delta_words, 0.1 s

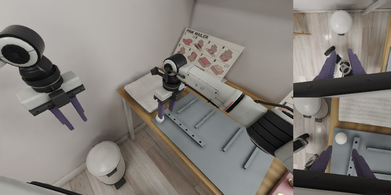R 92 484 362, 0 100 -1, 78 1 62, 60. L -236 364 233, 0 100 0, 69 0 72, 36. Base. Camera 588, 0 73 69, 100 0 0

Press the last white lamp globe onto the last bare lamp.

R left 22 down 13 away 14 tipaway 1 L right 0 tipaway 0 B500500500
